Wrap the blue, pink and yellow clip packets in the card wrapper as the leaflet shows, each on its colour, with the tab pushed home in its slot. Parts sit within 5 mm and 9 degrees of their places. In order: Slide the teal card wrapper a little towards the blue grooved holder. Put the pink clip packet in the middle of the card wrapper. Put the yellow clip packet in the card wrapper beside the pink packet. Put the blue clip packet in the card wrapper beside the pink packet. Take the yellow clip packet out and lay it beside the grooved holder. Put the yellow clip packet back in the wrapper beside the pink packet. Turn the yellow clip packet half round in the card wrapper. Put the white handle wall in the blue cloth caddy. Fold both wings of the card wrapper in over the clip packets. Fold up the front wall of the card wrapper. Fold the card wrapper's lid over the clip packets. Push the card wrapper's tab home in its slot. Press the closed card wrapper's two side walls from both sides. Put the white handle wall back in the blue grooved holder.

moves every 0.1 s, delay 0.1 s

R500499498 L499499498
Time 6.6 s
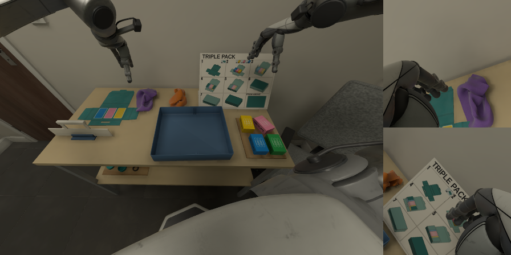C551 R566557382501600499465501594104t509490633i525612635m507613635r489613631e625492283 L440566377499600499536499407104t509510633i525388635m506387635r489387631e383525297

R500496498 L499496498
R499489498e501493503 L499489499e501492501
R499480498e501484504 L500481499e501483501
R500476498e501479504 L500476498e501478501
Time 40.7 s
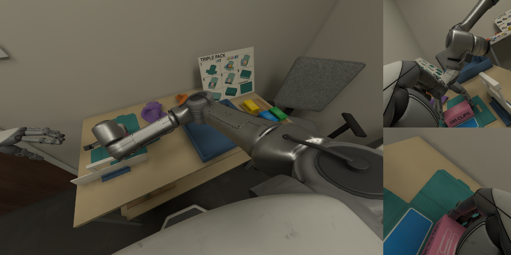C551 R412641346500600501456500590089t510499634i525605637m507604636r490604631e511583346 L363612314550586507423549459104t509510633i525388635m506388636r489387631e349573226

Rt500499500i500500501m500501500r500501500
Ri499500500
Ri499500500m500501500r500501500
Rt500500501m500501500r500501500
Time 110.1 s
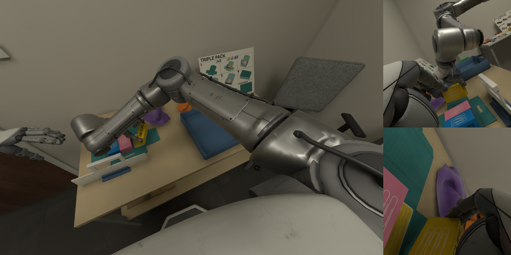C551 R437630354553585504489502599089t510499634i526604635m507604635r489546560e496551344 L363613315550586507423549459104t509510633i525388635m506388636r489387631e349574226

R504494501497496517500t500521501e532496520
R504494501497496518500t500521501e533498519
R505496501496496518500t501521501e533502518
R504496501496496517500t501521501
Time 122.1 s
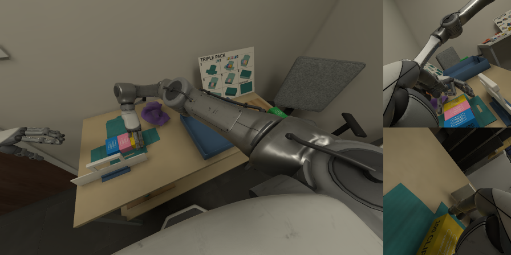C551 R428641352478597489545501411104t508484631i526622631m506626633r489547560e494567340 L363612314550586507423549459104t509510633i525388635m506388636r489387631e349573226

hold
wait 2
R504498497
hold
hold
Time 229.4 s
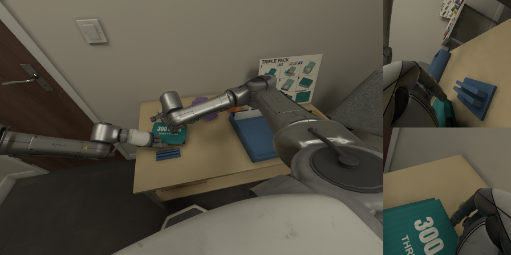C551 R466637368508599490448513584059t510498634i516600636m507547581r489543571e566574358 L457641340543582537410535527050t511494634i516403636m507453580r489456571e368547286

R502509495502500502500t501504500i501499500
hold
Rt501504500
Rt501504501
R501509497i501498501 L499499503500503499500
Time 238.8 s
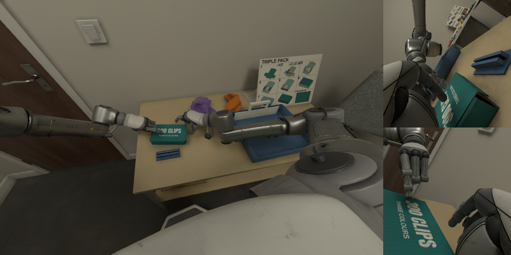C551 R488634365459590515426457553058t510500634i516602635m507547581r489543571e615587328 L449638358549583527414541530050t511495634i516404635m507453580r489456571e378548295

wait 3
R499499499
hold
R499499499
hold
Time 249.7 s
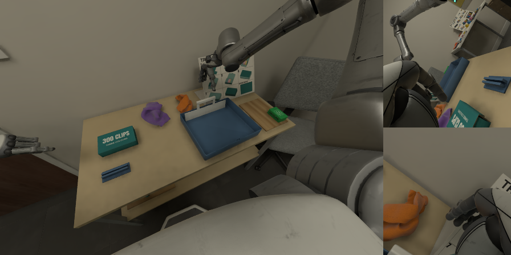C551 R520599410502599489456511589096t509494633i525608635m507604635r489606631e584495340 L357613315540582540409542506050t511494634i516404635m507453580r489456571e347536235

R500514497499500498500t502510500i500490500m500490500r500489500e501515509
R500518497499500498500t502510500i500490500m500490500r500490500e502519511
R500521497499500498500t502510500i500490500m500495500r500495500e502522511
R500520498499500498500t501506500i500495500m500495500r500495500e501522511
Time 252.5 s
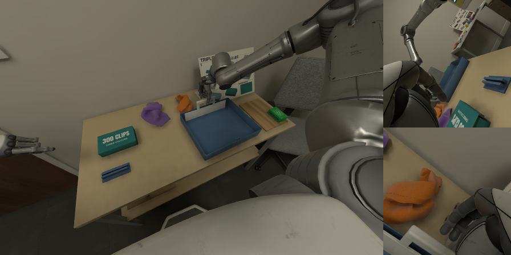C551 R520621407508599485457517589037t514524633i525577635m506578635r489580631e591519348 L357612315540582540409542505050t511494634i516404635m507453580r489456571e347536235

R501506499t500498501i500502501m500501501e501510503
Ri500501500
Rm500501500
R501499499
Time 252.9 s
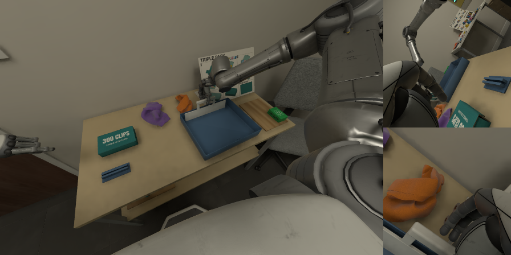C551 R520623407508599485457517589041t514523634i525579635m506579635r489580631e592522349 L357613315540582540409542506050t511494634i516404635m507453580r489456571e347536235

hold
Rt501504500i500497500m500496500r500497500
Rt501507500i500494500m500492500r500493500
Rt502509500i500491500m500490500r500491500
Rt502510500i500490500m500489500r500490500
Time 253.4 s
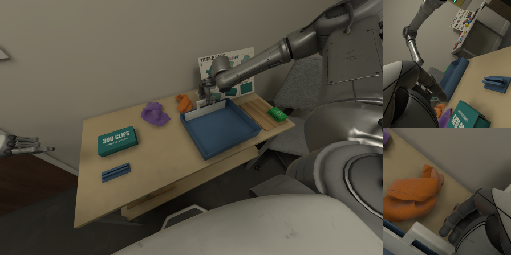C551 R520623407508599485457517589027t515529634i525573635m506572636r489573631e592522349 L357613315540582540409542506050t511494634i516404635m507453580r489456571e347536235

Rt502510500i500490500m500494500r500490500
Rt500503500i500495500m500494500r500495500
Rt500499500m500499500r500496500
Rt501509497i499496498m500497498r500499499
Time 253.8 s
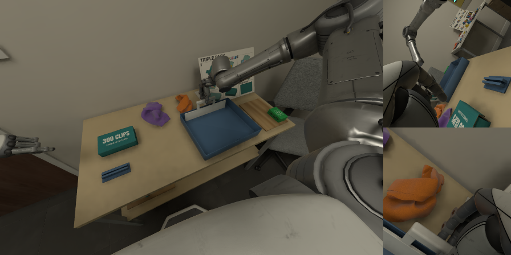C551 R520623407508599485457517589015t516534635i525565636m506565636r489565632e592522349 L357613315540582540409542506050t511494634i516404635m507453580r489456571e347536235

Rt502520493i499491496m500496497r500497499
Rt502522492i499489496m500494497
Rt502520492
Rt502521492i498488496m499493498r500497499
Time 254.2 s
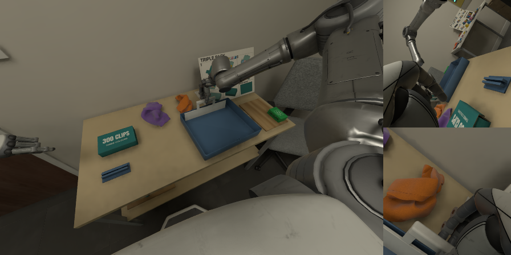C551 R520623407508599485457517589011t516537633i525564635m507565635r489564631e592522349 L357613315540582540409542506050t511494634i516404635m507453580r489456571e347536235

Rt502521493
Rt502520493
Rt501519493m500494497
Rt501518493i499489496
R501498499t501517494i499490497m500495498
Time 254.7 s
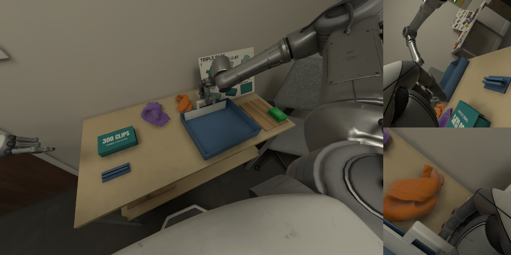C551 R520623407508599485457517589011t516537634i525564635m506564635r489564631e592522349 L357613315540582540409542506050t511494634i516404635m507453580r489456571e347536235

R501495499t501516494
R500492500t501516495i498491497
R500492500t501516495
R501494500t501516495
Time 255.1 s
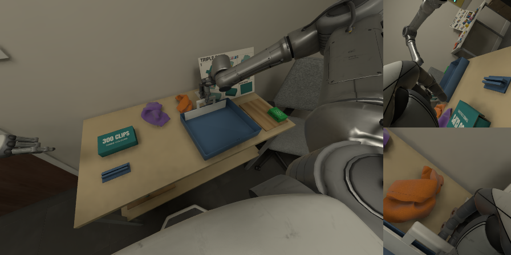C551 R519621408508599485457517589011t516537634i525564635m506564635r489564631e593521348 L357613315540582540409542506050t511494634i516404635m507453580r489456571e347536235

R501496499t501515495
Rt501515495m500496498
Rt500515495i499492497r500498500
Rt500515495
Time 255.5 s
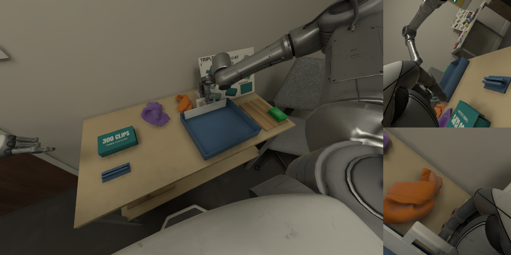C551 R519620408508599485457517589011t516537634i524564635m506564635r489564631e593520348 L357613315540582540409542506050t511494634i516404635m507453580r489456571e347536235

R501494500t500515495
R500483501t500516495r500497499
R499472501501500500500t500516495i499491497
R499464501502500500500t500516494
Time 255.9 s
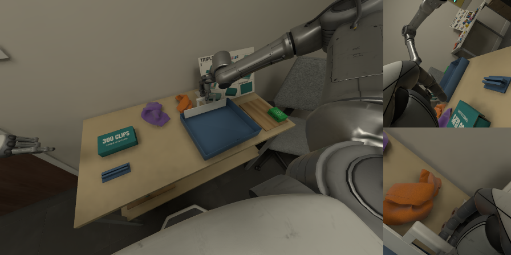C551 R519616408507599485457517589011t516537634i524564635m506564635r489563632e593517347 L357613315540583540409542505050t511494634i516404635m507453580r489456571e347536235

R494463496502500501500t500516494e498481493
R482469485502500501500t500516495
R471480474502500501500t500516495
R463491466t500517494r500497499
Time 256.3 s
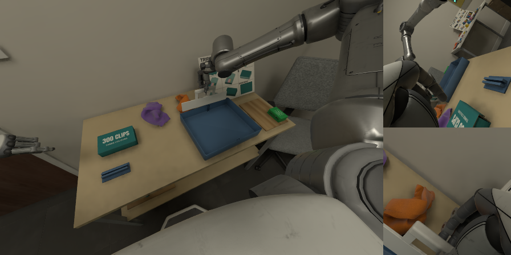C551 R512601403506599489457513589011t516537634i524564635m506564635r489563631e593510344 L357612315540582540409542506050t511494634i516404635m507453580r489456571e347536235

R460497463501501501500t500517494e479497509
R460499461t500517494e475497511
R460498461501500501500t500517494e472498511
R461498461t500517494e470499511
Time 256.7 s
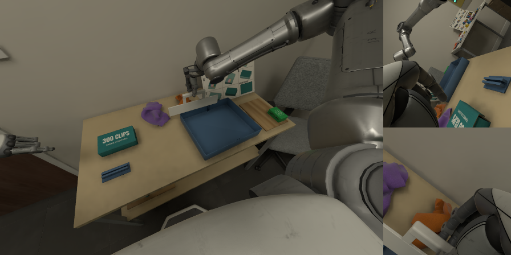C551 R497601389505599490458511590011t516537634i524564635m506564635r489563631e584510348 L357613315540582540409542506050t511494634i516404635m507453580r489456571e348536235

R462499461501500501500t500516495e466499511
R462499460501500501500t500516495e463498510
R462499460t500516495e460498509
R462499461501500501500t500516495e457499508
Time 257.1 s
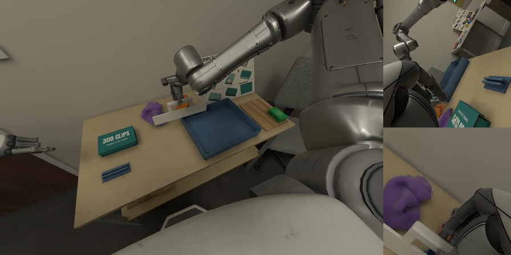C551 R478600371504600492458509590011t516537634i524564635m506564635r489563631e569508352 L357613315540582540409542505050t511494634i516404635m507453580r489456571e348536235

R462499461t499516495e454499506
R462499461501500501500t499516495e451499503
R462498461t499516495m500496499e449498500
R462498461501500501500t499516495e448498498
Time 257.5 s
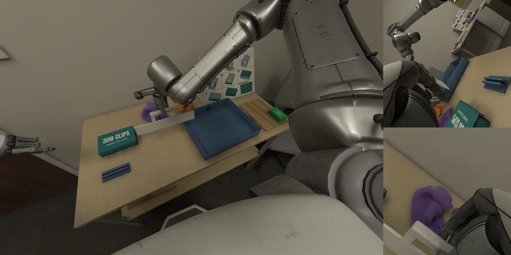C551 R463600357503600494458507590011t516537634i524564635m506564635r489563631e549507353 L357613315540582540409542505050t511494634i516404635m507453580r489456571e348536235

R462498461t499515495i499492497e447499495
R461498462501500501500t499515495e447500491
R461498461501500501500t499514495m500497498e446500487
R461498462502500501500t499514495e447501484
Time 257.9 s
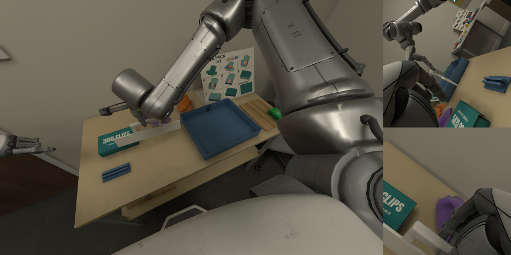C551 R446600341503600495458505591011t516537634i524564635m506564635r489563631e527506350 L357613316540583540409542505050t511494634i516404635m507453580r489456571e348536235

R461497461t499514495e448502481
R462499460501500501500t499516495e450503478
R462498461501500501500t499517494i499491497m500496499r500497499
R462498461501500501500t499518494i499490497m500495499
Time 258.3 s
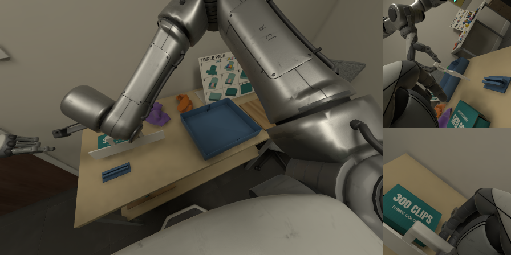C551 R429600324502600497458503591011t516537634i524564635m507564635r489563631e506506341 L357613316540582540409542505050t511494634i516404635m507453580r489456571e348536235

R464500464501500501500t499518494
R470508470501500501500t499518494r500496498e462510476
R480516479501500501500t499517494i499491497
R490523488t499516495i499492497m499496498r500497499
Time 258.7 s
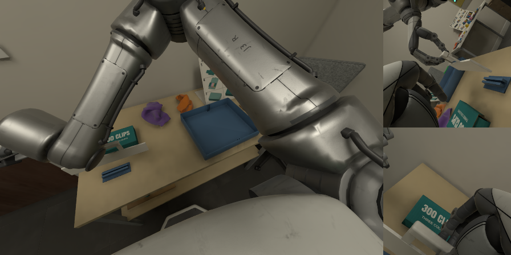C551 R415602311502600499459502591011t516537634i525564635m507564635r489563631e490510331 L358613316540582540409542506050t511494634i516404635m507453580r489456571e348536236

R498526496t498515495r500498499
R501526500t498514495m500497498
R502520500t498514496i499493498m500497499
Rt498515495
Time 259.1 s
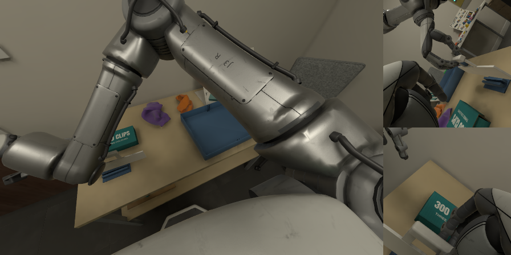C551 R413614309501600499459501591011t516536634i525564635m506564635r489563631e487519331 L358613316540583540409542505050t511494634i516404635m507453580r489456571e348536235

R501501499t498515495i499492497
Rt498515495
Rt498514495i499492497
Rt498514496i499493498
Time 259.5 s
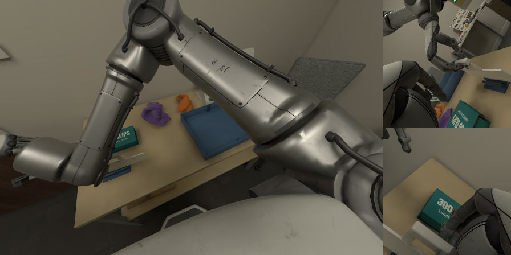C551 R413615309501600499459501591011t516536634i525564635m506564635r489563631e486519331 L357613316540582540409542506050t511494634i516404635m507453580r489456571e348536235

Rt498514496
R502499500t498514495
Rt498514495r500498499
Rt498513496
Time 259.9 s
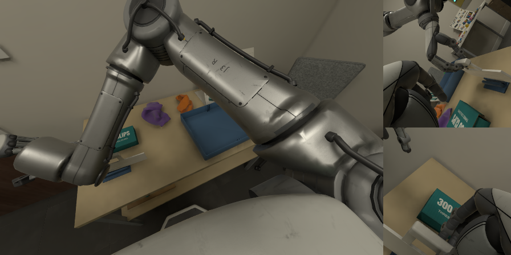C551 R413615309501600499459501591011t516537634i525564635m506564635r489563631e487519331 L358613316540582540409542506050t511494634i516404635m507453580r489456571e348536235

Rt498513496
Rt498513496
Rt498513496
R500499500501499499500t498513496
R499501500501498498500t497513496
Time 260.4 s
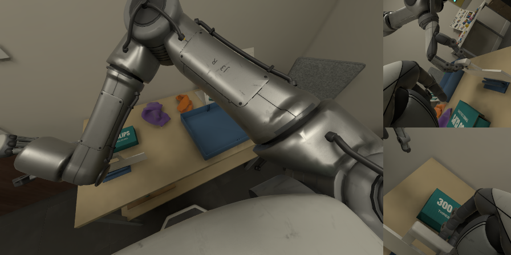C551 R413615309502600499458501591011t516536634i525564635m506564635r489563631e486519331 L357613316540582540409542506050t511494634i516404635m507453580r489456571e348536235

R500502500501498499500t497513496
R501503500t497513496
R502504500t497513496
R502505500t497513496r500499499
